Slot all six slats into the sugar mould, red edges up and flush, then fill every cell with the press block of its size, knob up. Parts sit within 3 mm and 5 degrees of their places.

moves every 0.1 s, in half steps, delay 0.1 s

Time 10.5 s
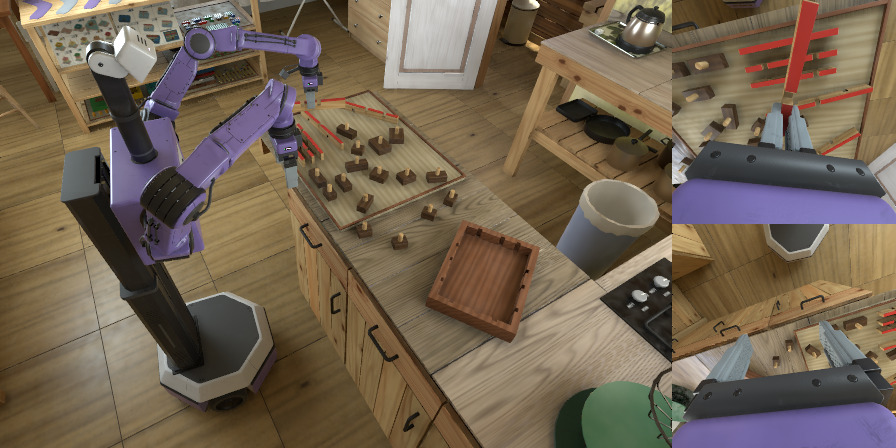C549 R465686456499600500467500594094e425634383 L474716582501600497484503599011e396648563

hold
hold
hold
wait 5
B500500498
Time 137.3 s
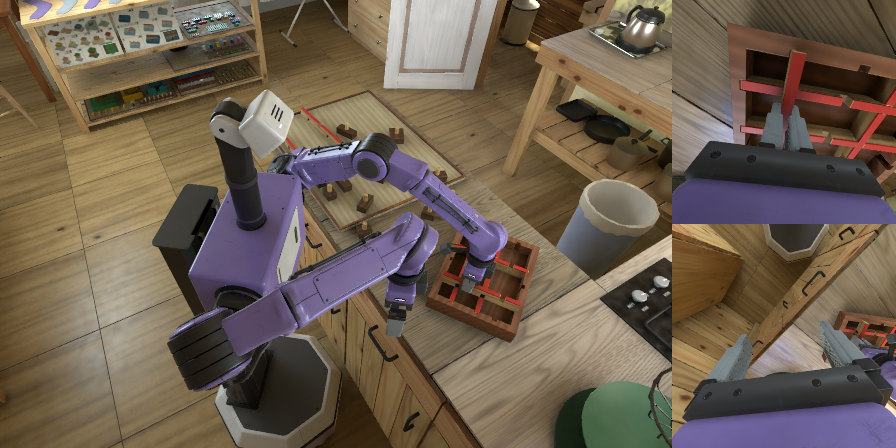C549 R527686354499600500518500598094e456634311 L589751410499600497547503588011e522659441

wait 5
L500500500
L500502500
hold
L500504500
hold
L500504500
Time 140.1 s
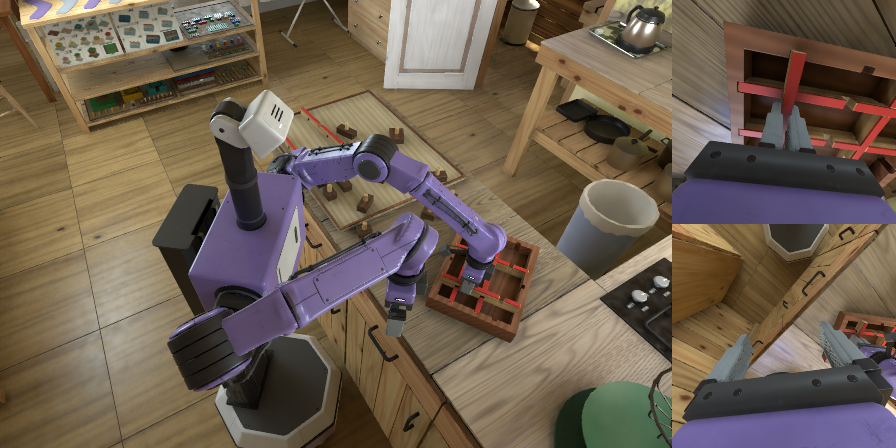C549 R527686354499600500518500598094e456634311 L589753410499600497547503588011e523660441

L500504500
hold
hold
hold
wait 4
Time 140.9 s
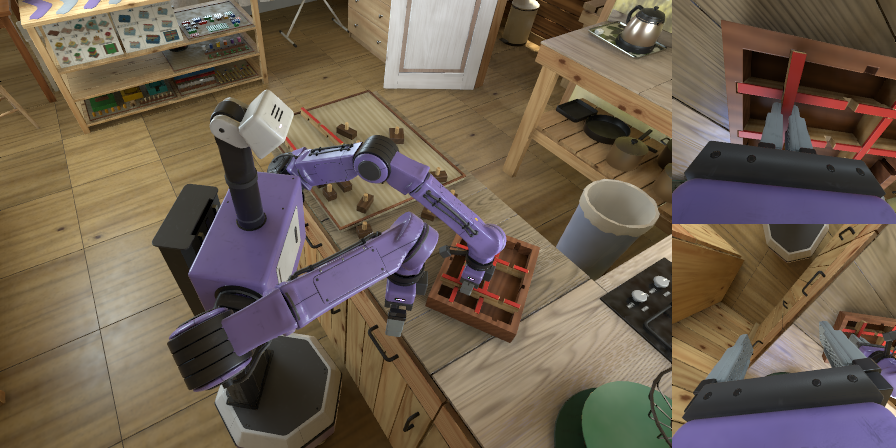C549 R527686354499600500518500598094e456634311 L589754410499600497547503588011e523660441

hold
L500502500
hold
L500504500
L500504500
L500504500
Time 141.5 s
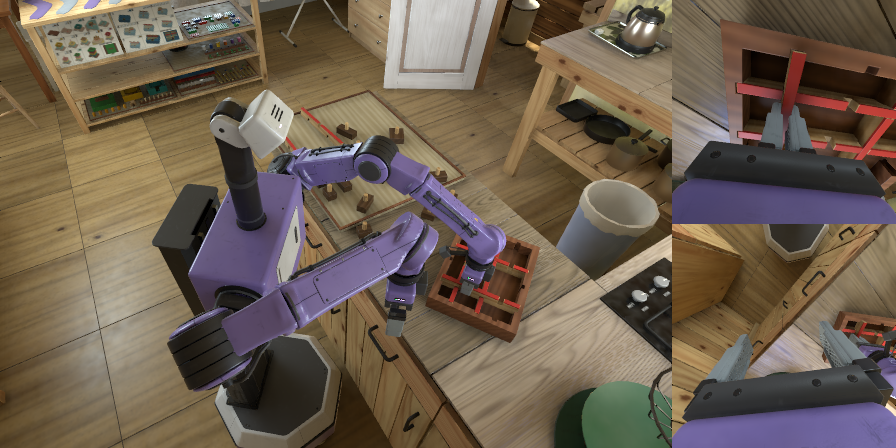C549 R527686354499600500518500598094e456634311 L589754410499600497547503588011e523660441

L500504500
L500504500
hold
hold
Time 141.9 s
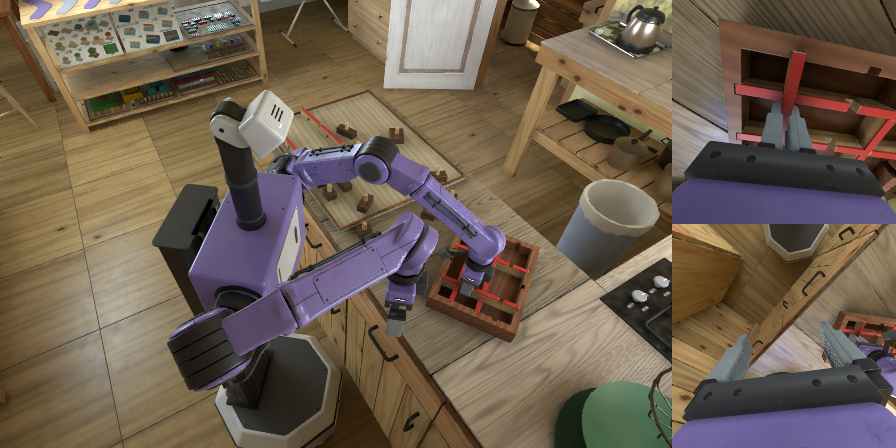C549 R527686354499600500518500598094e456634311 L589755410499600497547503588011e523661441

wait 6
L500502500
L500504500
L500508500
L500510500
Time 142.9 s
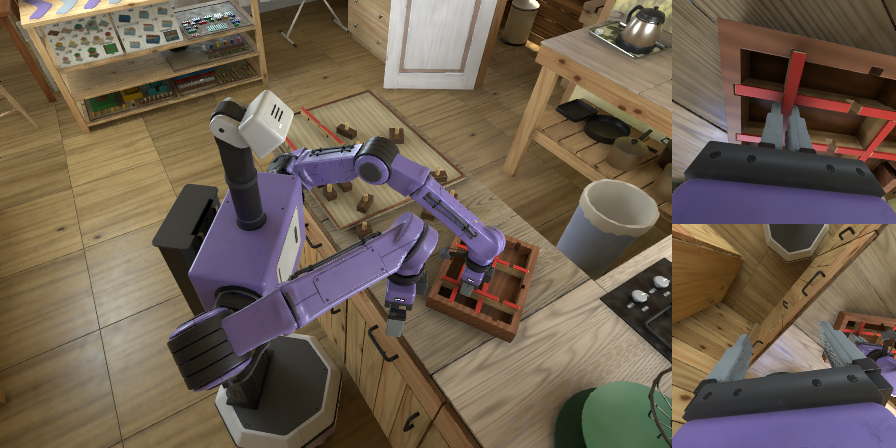C549 R527686354499600500518500598094e456634311 L589756410499600497547503588011e524661441

L500512500
L500512503
L501510502
L501508502
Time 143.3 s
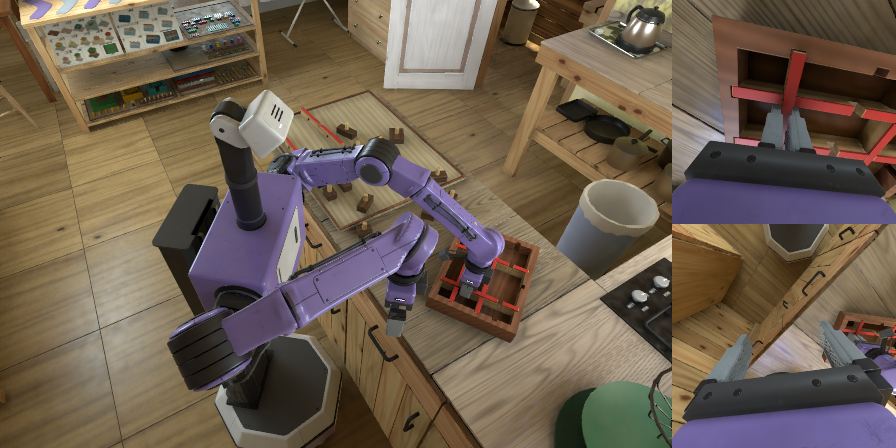C549 R527686354499600500518500598094e456634311 L589758410499600497547503588011e524662441

hold
L501502502500500500500
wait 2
L500500500500500500519
hold
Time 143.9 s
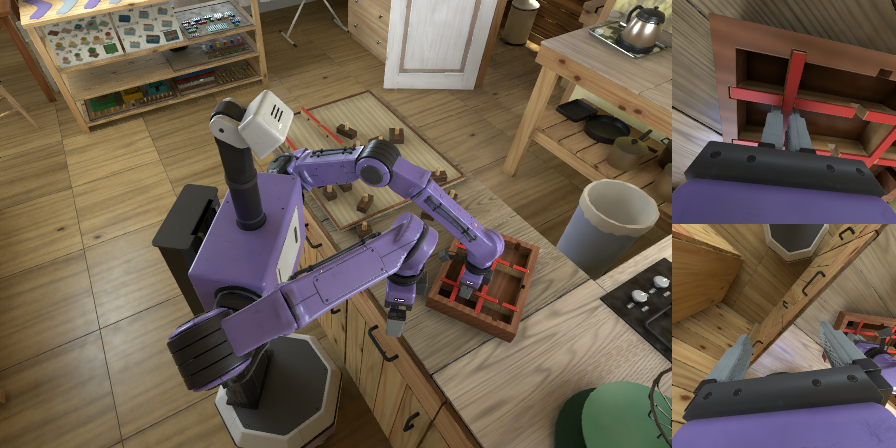C549 R526686354499600500518500598094e456634311 L589759410499600498547503588011e524663441

hold
hold
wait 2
L500482500
L501462502
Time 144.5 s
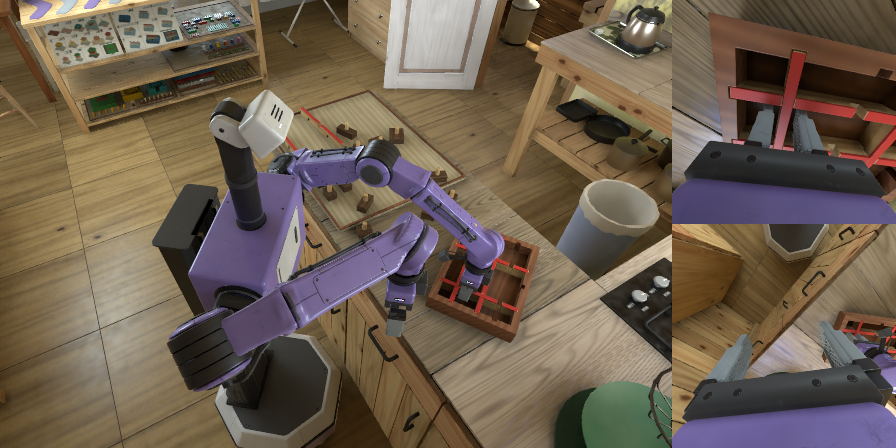C549 R527686354499600500518500598094e456634311 L589759410499600498547503588030e524663440

L501436502
L499422506
L500414520500502500500
L501416536
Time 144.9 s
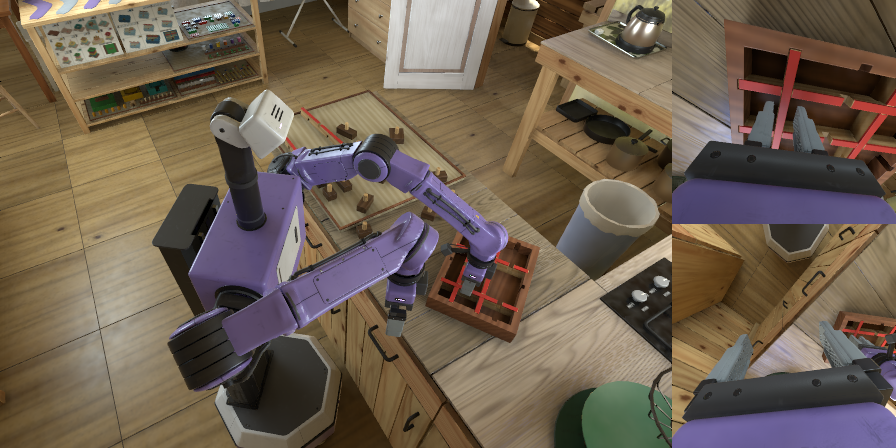C549 R527686354499600500518500598094e456634311 L590750410499600497547503588030e522659442

L503422552501504502500
L503430559501504502500
L503444552
L501460539500502500500
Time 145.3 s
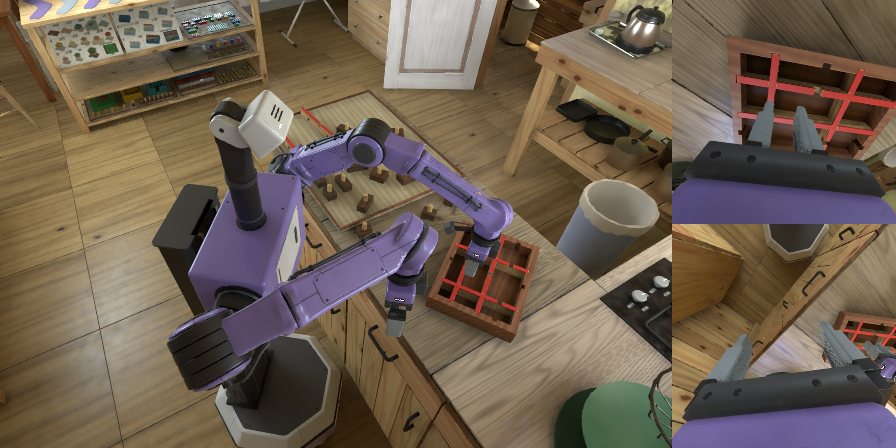C549 R527686354499600500518500598094e456634311 L590736418499600498549502587030e519651447

L501478522500502500500
hold
L500498503
hold
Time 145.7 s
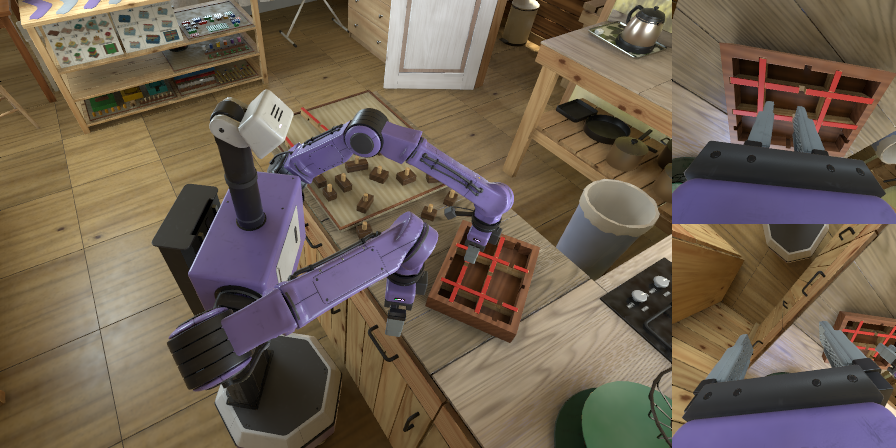C549 R526686355499600500518500598094e456634311 L590731423499600498550503587030e518648451

hold
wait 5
L488500521
L474502546500502500500
L455500579500506500500
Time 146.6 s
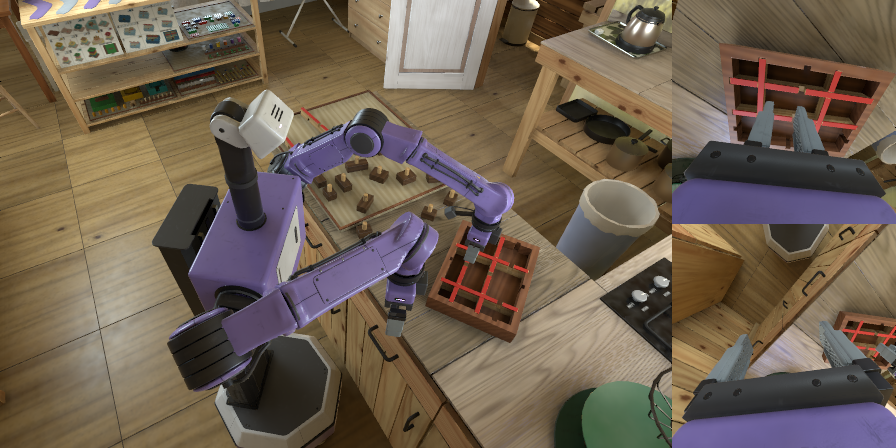C549 R527686354499600500518500598094e456634311 L590731424499600498550503587030e517648451

L443498599500508500500
L434498611500508500500
L432498615500508500500
L432500618501508502500
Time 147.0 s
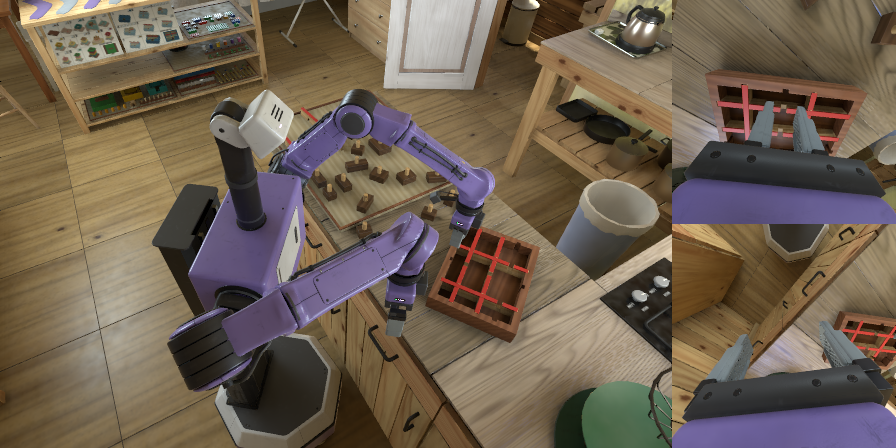C549 R527686355499600500518500598094e456634311 L581731439499600497553502585030e510639460

L432502618501508502500
L432502618501508502500
L433502616501508502500
L432500618501508502500
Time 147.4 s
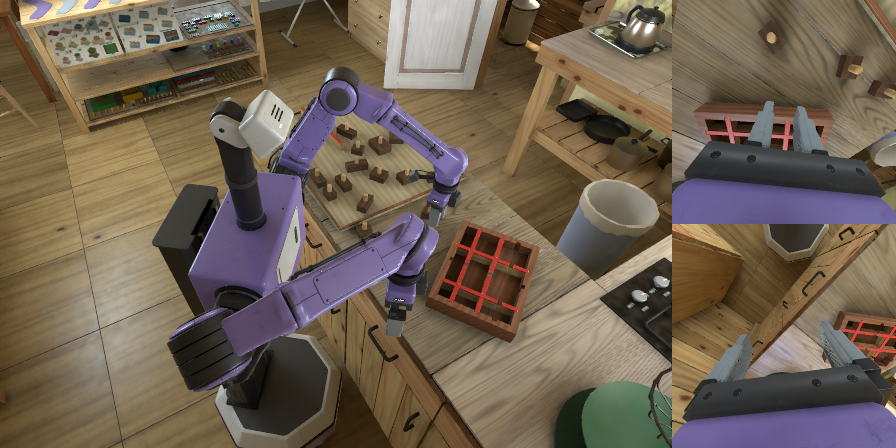C549 R527686354499600500518500598094e456634311 L570731459499600497557503582030e501632472

L429500617501508502500
L430502619501508502500e443480516
L431502620501508502500e457478460
L431502620503508500500e474480425
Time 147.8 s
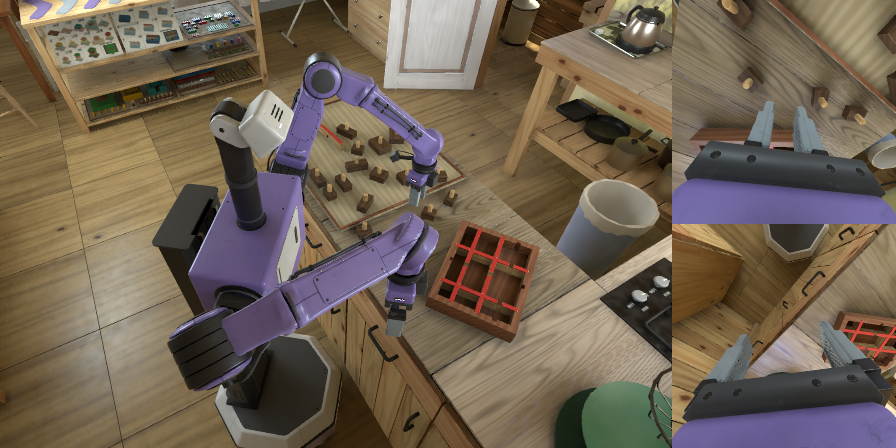C549 R527686355499600500518500598094e456634311 L558731479499600497561503579030e490629483

L432498618503508500500e484486433
L432498618503508500500e491492460
L432500622501508502500e494498485
L432500625500508500500e498500504
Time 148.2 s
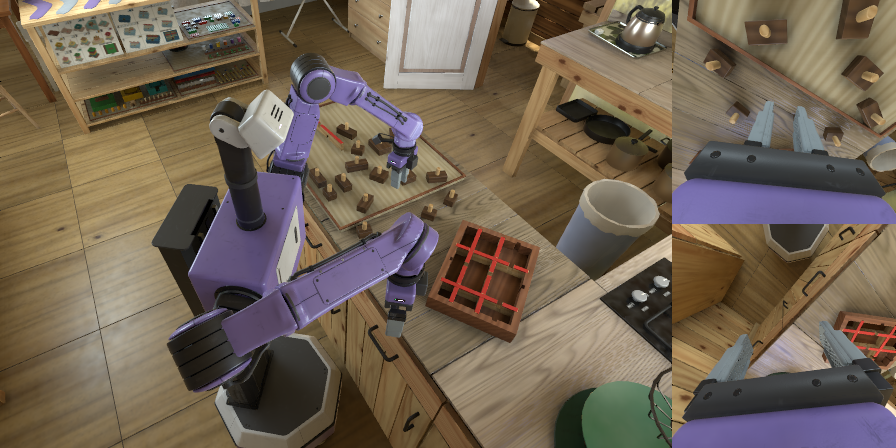C549 R527686354499600500518500598094e456634311 L547732500499600498565503576030e486626473

L430500626500508500500e498502518
L429500624503508500500e505502524
L428502620503508500500e516506523
L430500619503508500500e530510518
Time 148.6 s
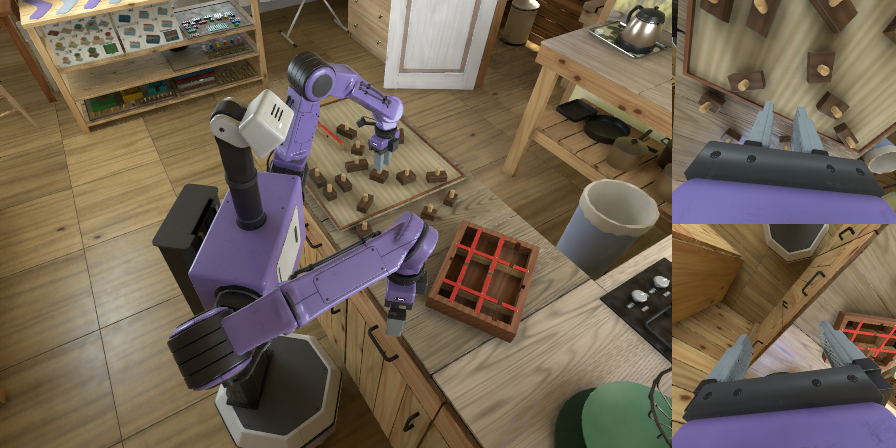C549 R527686355499600500518500598094e456634311 L535732521499600497568503573030e485626476

L432500618503508500500e538516519
L433500619503508500500e544522527
L432500622503508500500e548526537
L432500622503508500500e551532547
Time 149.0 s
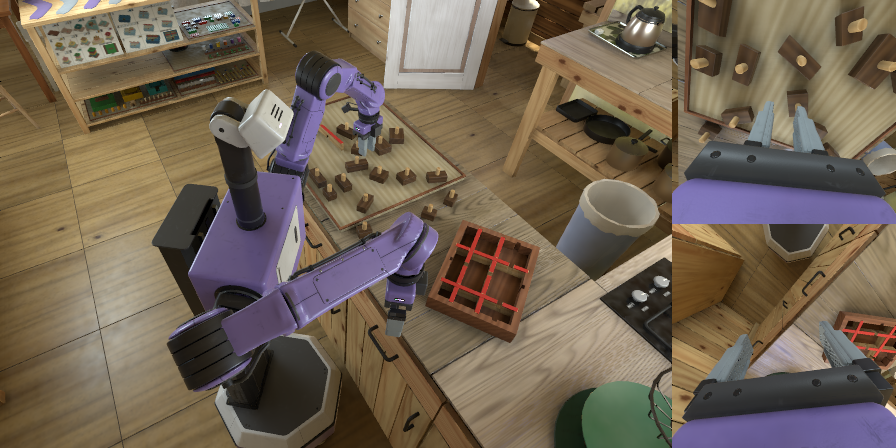C549 R527686354499600500518500598094e456634311 L523733541499600497572503569030e490629480

L432498622503508500500e551538554
L432500622503508500500e541540564
L432500622503508500500e531544574
L431500620503508500500e509542582
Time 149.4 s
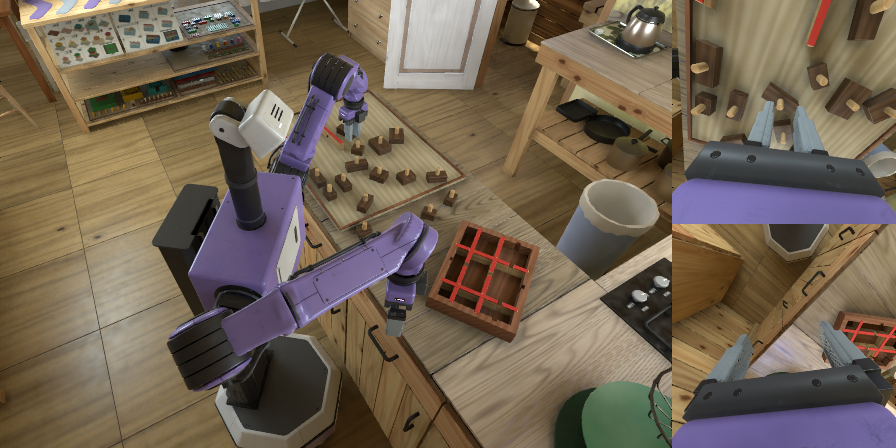C549 R527686355499600500518500598094e456634311 L512733561499600497575503566030e498634490

L430498619503508500500e500546583
L430498619503510500500e491550587
L429498622503510500500e482556592
L432504622503508500500e481566594
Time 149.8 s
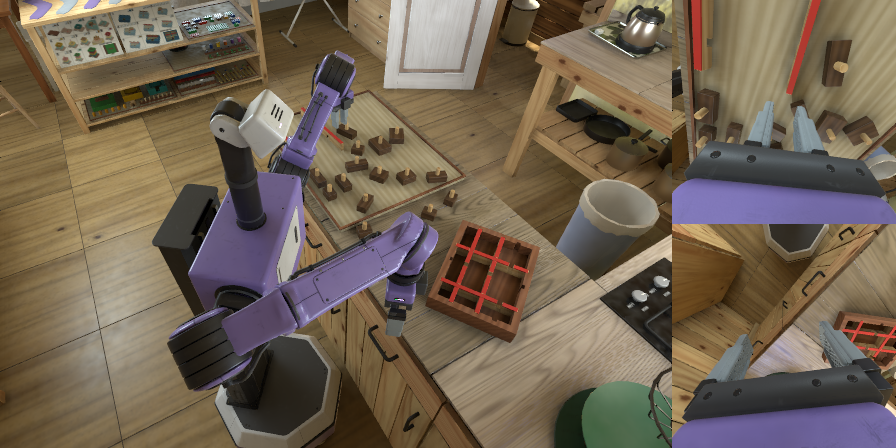C549 R527686355499600500518500598094e456634311 L500733582499600497578503562030e499642504

L434516618503508500500e482578592
L448548596e491584580
L466580569503506500500e492580565
L482588537
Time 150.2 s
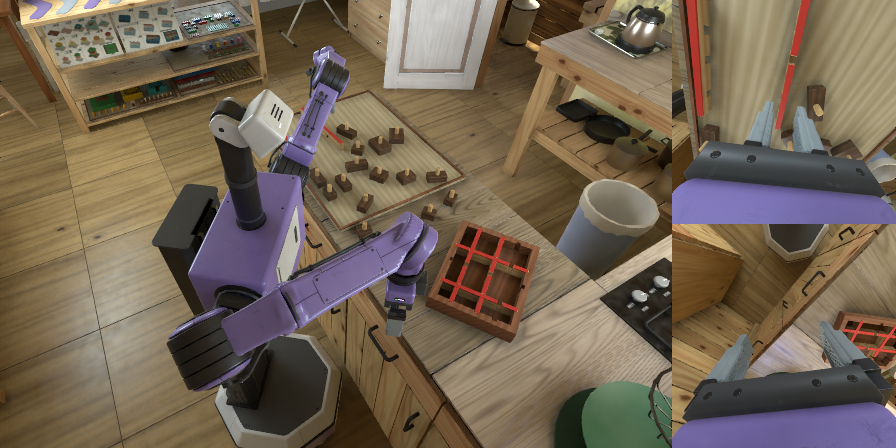C549 R526686355499600500518500598094e456634311 L490735599498600497581503559030e496655520

L494574516
L501542504503500500500
L500518500
hold
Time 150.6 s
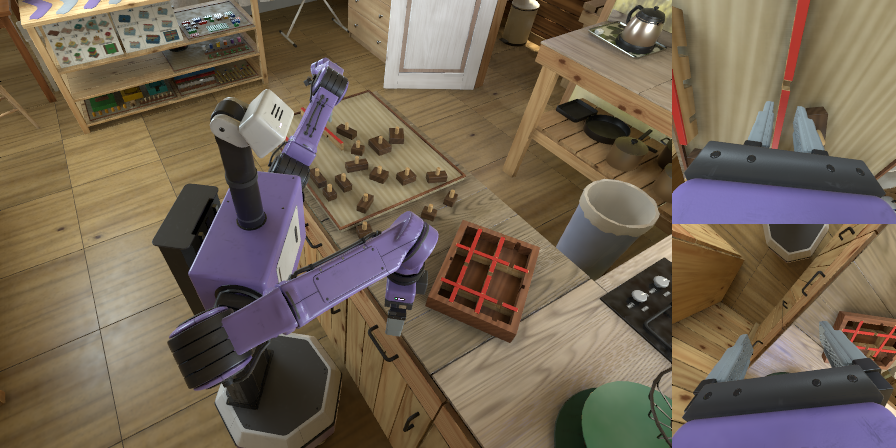C549 R527686355499600500518500598094e456634311 L487750606498600498582503557030e495663526

L500500500
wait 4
L502498499
hold
hold
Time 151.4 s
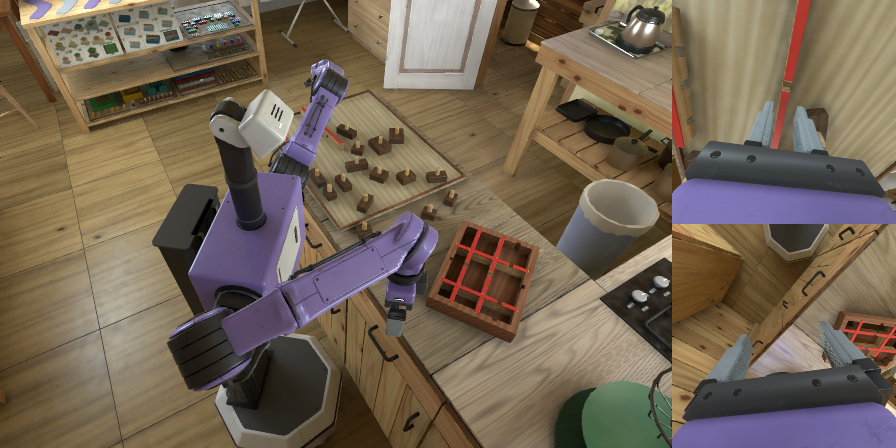C549 R527686355499600500518500598094e456634311 L487750606498600498582502558030e495663526

hold
L500500500
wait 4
L500506500
L497512500
L497520500
L494524499
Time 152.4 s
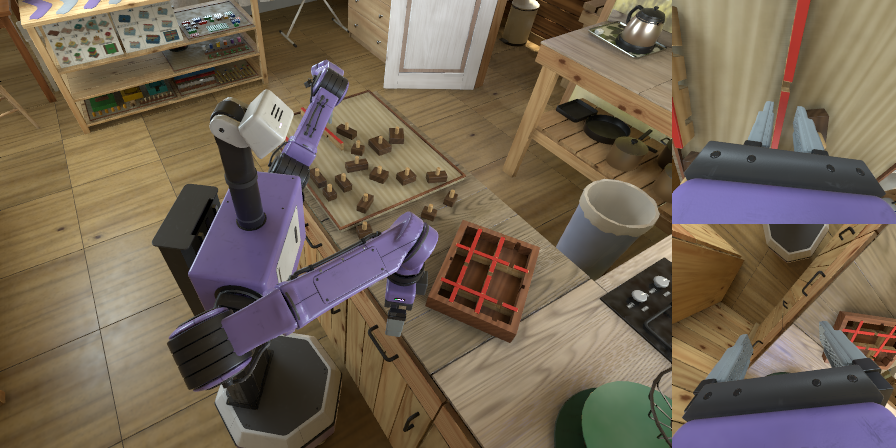C549 R527686355499600500518500598094e456634311 L487751606498600498582502558030e495664526

L496528498
L497530500
L497530500
L497530500
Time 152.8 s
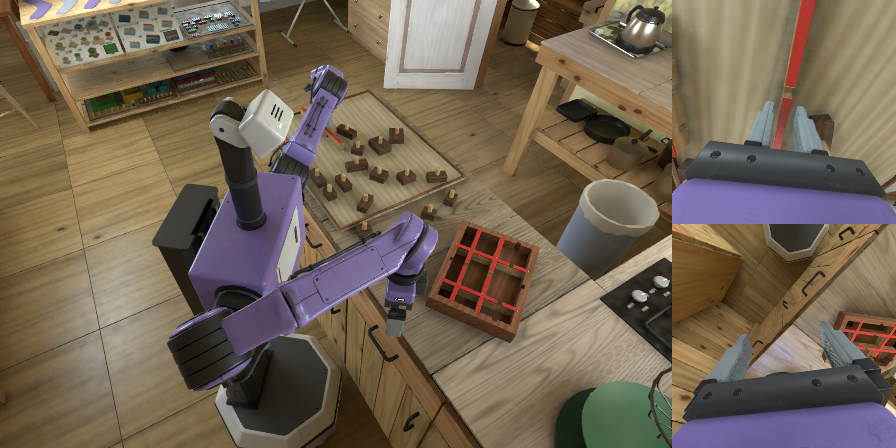C549 R527686355499600500518500598094e456634311 L486756606498600498582503558030e495665528

L497526500
L498518501
L498510501
hold
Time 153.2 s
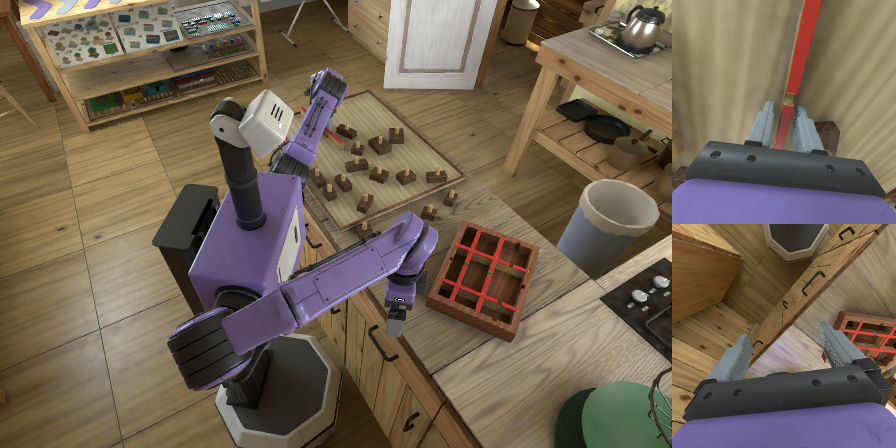C549 R527686355499600500518500598094e456634311 L486760606498600498582503558030e494668529

hold
hold
L500500500500500500470
hold
hold
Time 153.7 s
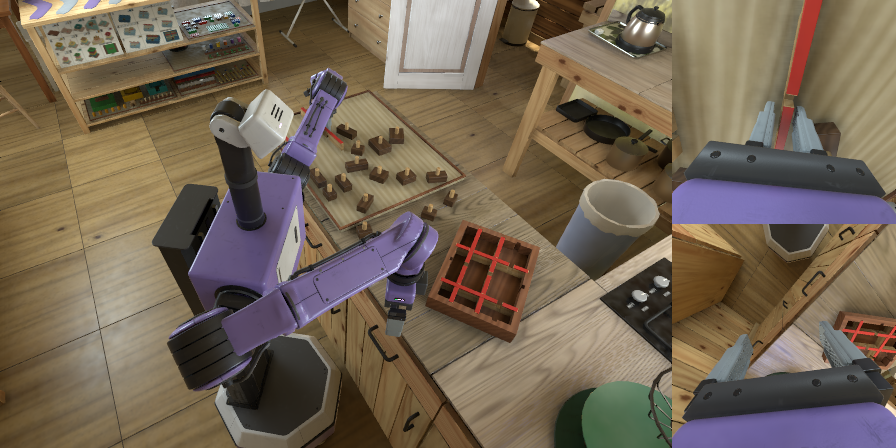C549 R527686355499600500518500598094e456634311 L486761606498600498582502558013e494668529

hold
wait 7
L500478500
L502454499
L502422499
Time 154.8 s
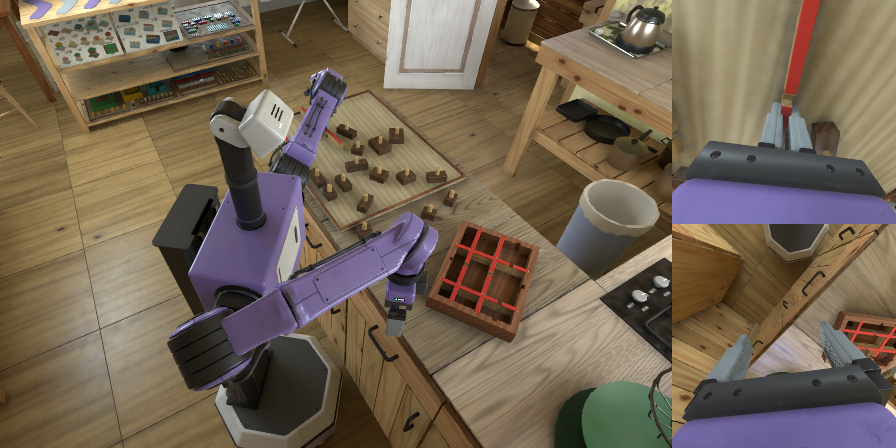C549 R527686355499600500518500598094e456634311 L486759606498600498582502558011e494668529

L504400495
L506390491500496500500e508454470
L516394484500492500500
L536424467498478501500
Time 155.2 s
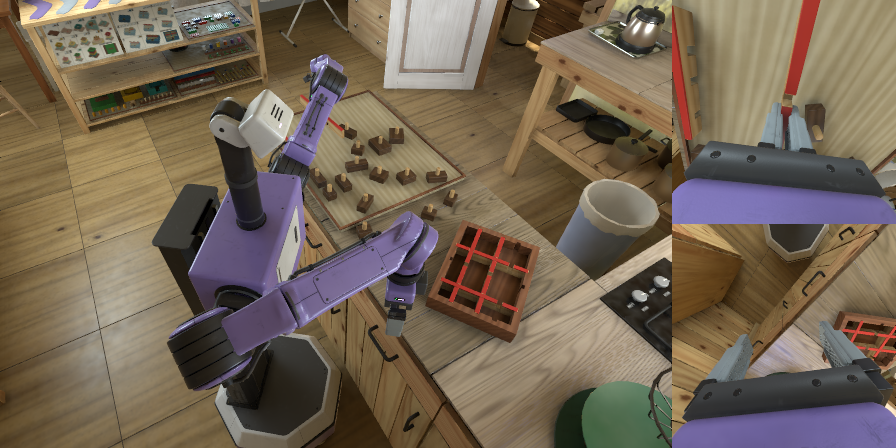C549 R526686355499600500518500598094e456634311 L487743605498600499581502559011e495660525

L556454448498466501500
L571482435498458501500
L575492429500456500500
L578496427500454500500e554482434
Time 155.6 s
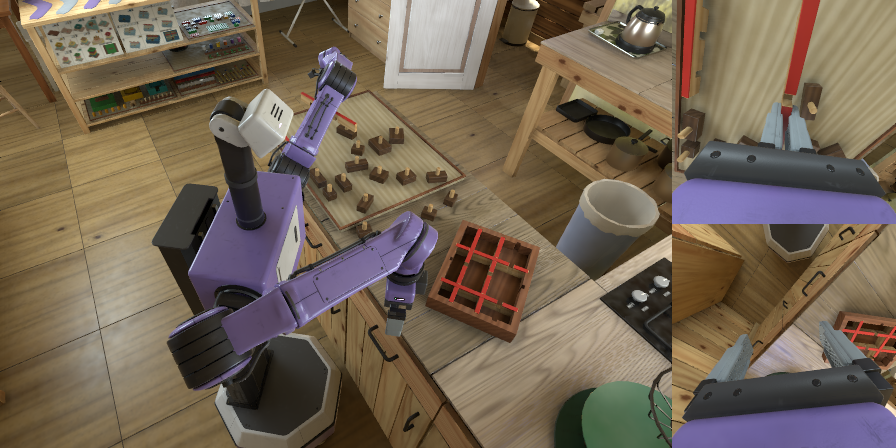C549 R527686355499600500518500598094e456633311 L496735596498600498568502573011e500653516

L579498424500454500500e554486432
L579498424497454500500e552490431
L577500425497454500500
L577498428499454498500
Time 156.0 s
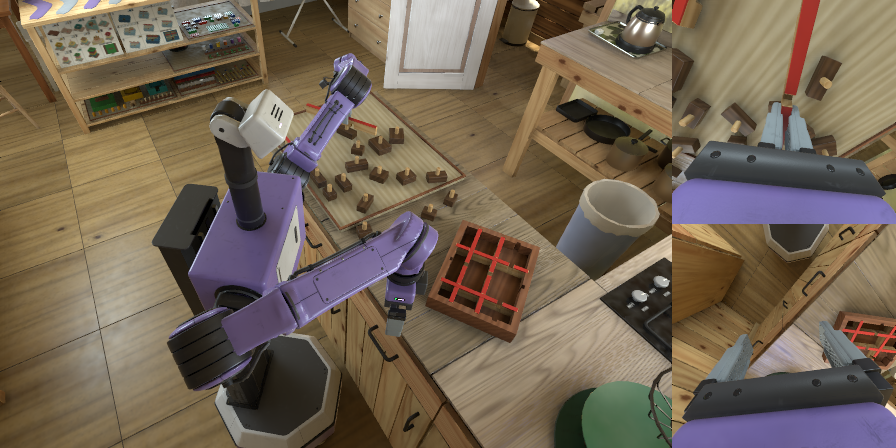C549 R527686355499600500518500598094e456634311 L509734583499600498546502589011e510650504

L575498429500454500500
L577498428500454500500
L578500427500454500500e534502434
L578500427499454498500e530506435
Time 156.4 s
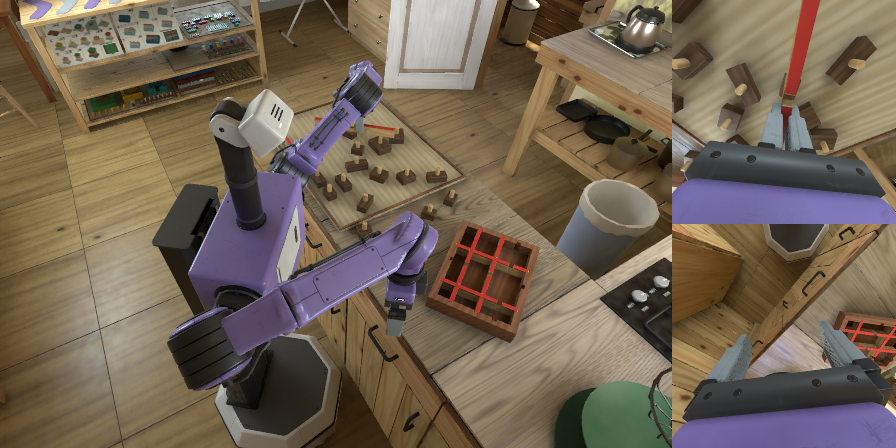C549 R527686355499600500518500598094e456634311 L521734570499600498520502598011e516649492

L577500428497454500500e528508436
L577498428497456500500
L578498427498456501500
L581496428500454500500
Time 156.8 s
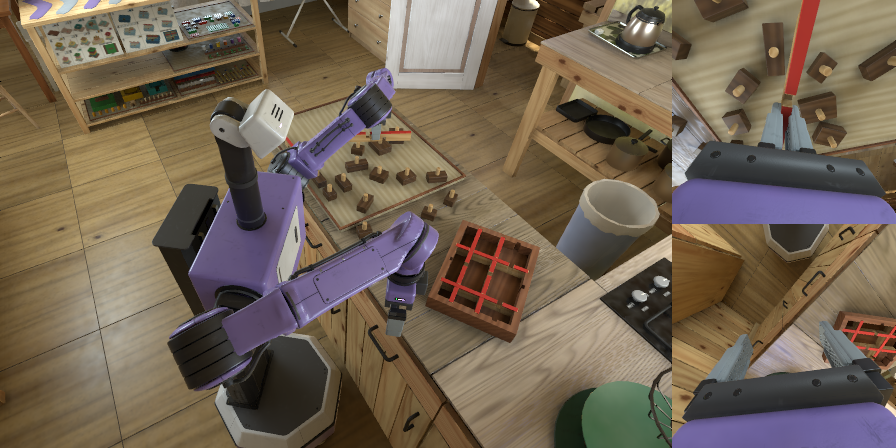C549 R527686355499600500518500598094e456634311 L535734557500600498492502600011e521650481

L581496428500454500500
L582496429499454498500e513512446
L581498430499454498500e514516451
L581498430499454498500e512518452
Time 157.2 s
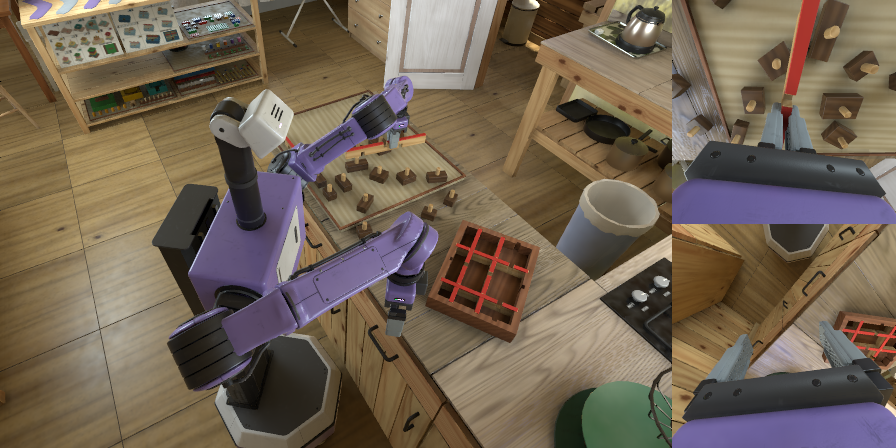C549 R527686354499600500518500598094e456634311 L549733544501600498465502594011e523651471

L579500429500454500500
L578498427500456500500
L577498428500456500500
L577496428499454498500
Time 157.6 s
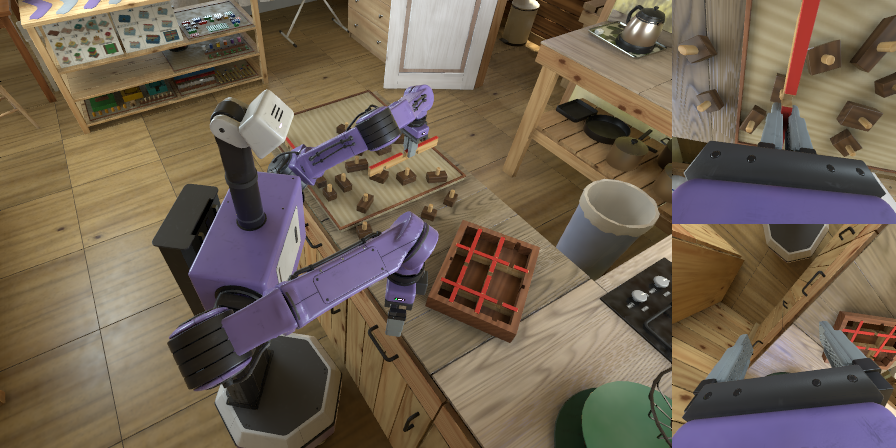C549 R527686355499600500518500598094e456634311 L563733531501600499441502581011e525654463

L575498429499454498500e508518470
L577498428499454498500e509520471
L577498428500454500500e511522475
L578496427500454500500e510520480
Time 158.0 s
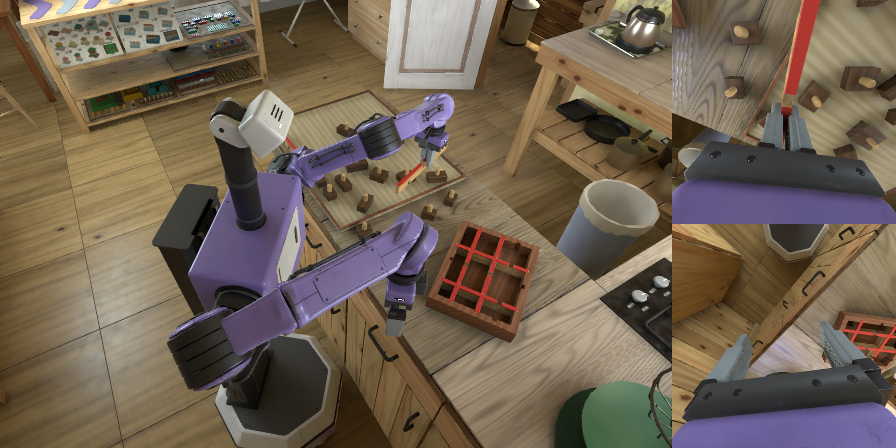C549 R527686355499600500518500598094e456634311 L576733518502600499421502562011e526657457

L577498428500454500500e511522485
L578500427499454498500e511524492
L578502430499454498500e513528498
L579500431499454498500e515528504
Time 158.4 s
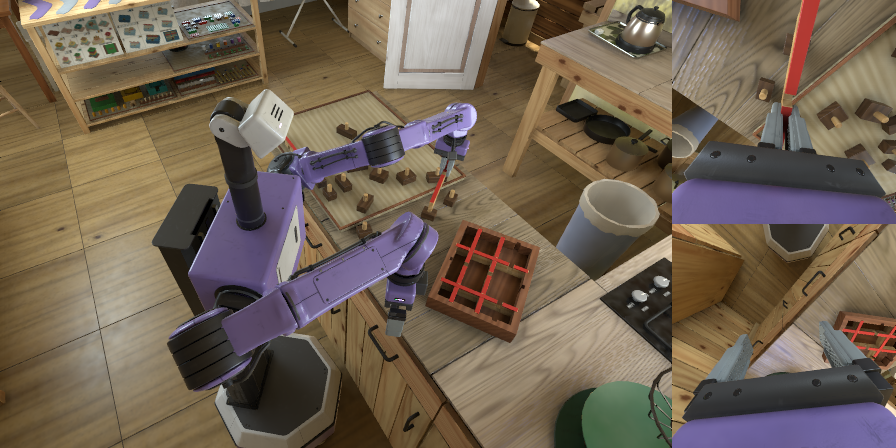C549 R527686354499600500518500598094e456633311 L590733505502600500407502538011e528661454

L574498432499456498500e517530507
L564498442499464498500
L549500455499472498500
L530498474500484500500
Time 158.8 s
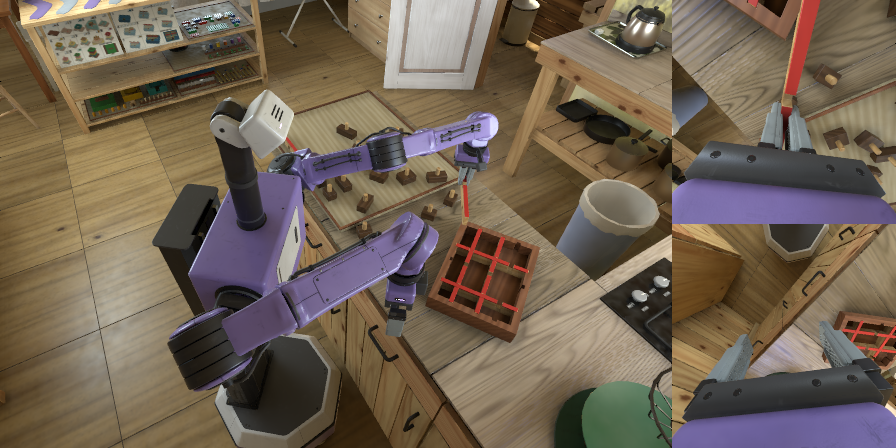C549 R527686355499600500518500598094e456634311 L603733494502600500401502514011e531666455

hold
L503498498
hold
hold
hold
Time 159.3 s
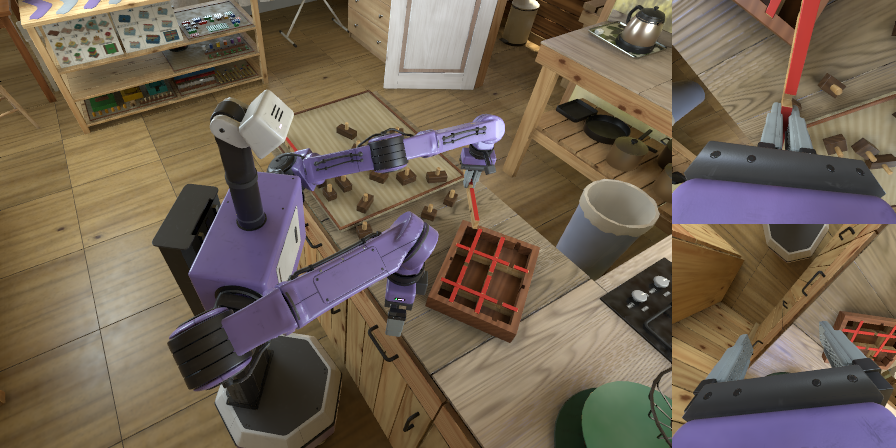C549 R527686355499600500518500598094e456634311 L606733492502600500400502509011e532668456

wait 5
B500500493
B500500478
R499500498 L500498497 B500500460
R498500494 L500498493 B500500446
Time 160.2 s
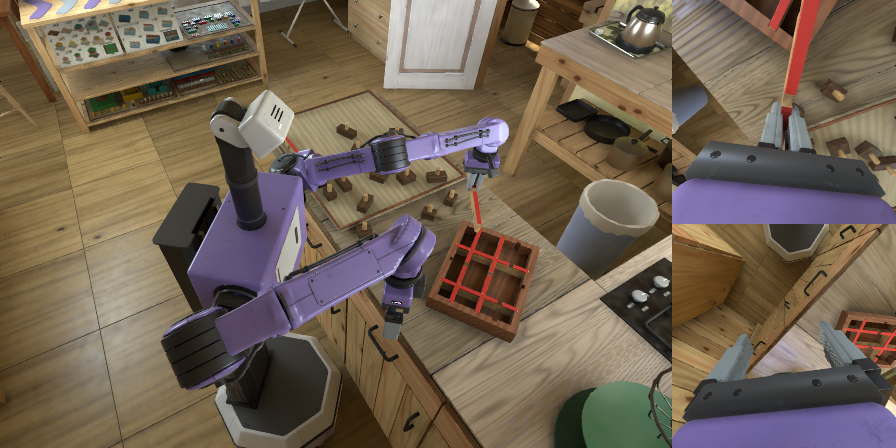C549 R524686352499600500521500598094e454634311 L609733486502600500401502513011e533668454

B500500435
R497500495 L500498493 B500500429
B500500428
B500500433
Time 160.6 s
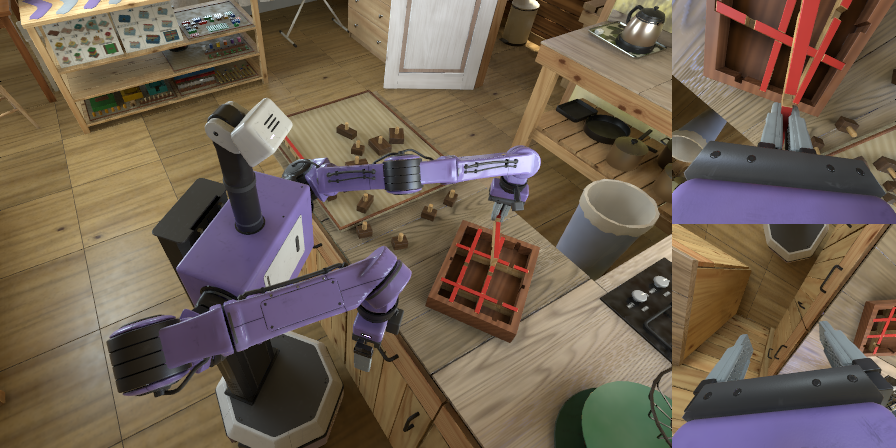C549 R512686336499600501539500592094e436634310 L620733451502600500405502531011e539668436

B500500441
B500500453
L501500504 B500500468
B500500485
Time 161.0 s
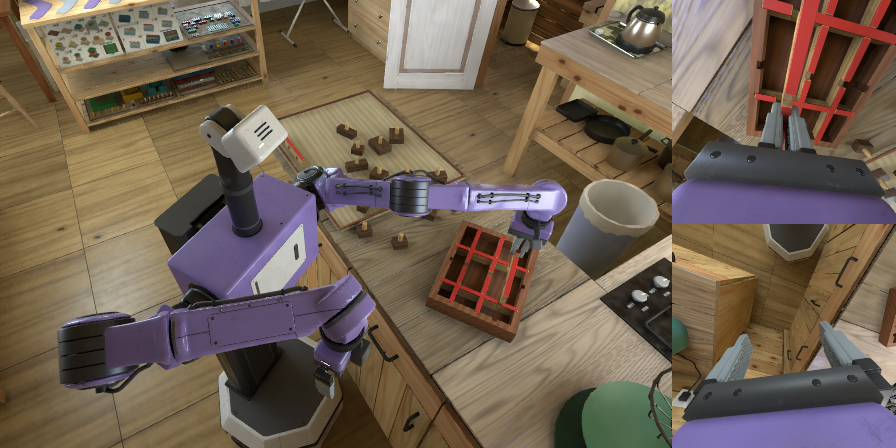C549 R499686325499600501553500585094e418634311 L624733421502600500411502546011e542668419

R503500505 L501500509
L500500507
hold
hold
